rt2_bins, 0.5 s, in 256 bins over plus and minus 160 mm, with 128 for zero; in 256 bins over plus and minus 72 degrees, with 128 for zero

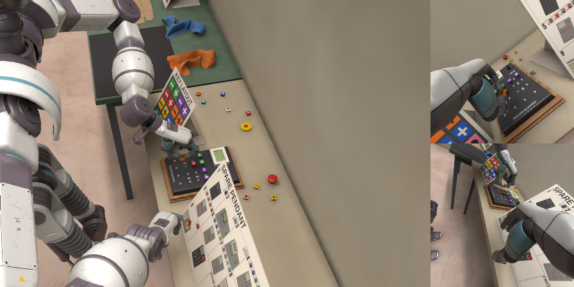R 310 -293 877, 4 5 -100, 58 81 6, 70, tips 21 13 153, 30 103 155, 6 104 155. L 432 34 865, 13 -5 -99, -97 19 -14, 4, tips 24 -40 133, 28 -72 136, 9 -56 79. Base. Camera 275 -1005 2094, 17 65 -74, 97 -24 1

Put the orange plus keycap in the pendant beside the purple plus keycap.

0 128 128 128 128 128 128 105 128 128 128 128 128 128 128 128 128 153 92 112 129 125 145 254 128 128 128 128 128 128 128 128 128 128 128 128
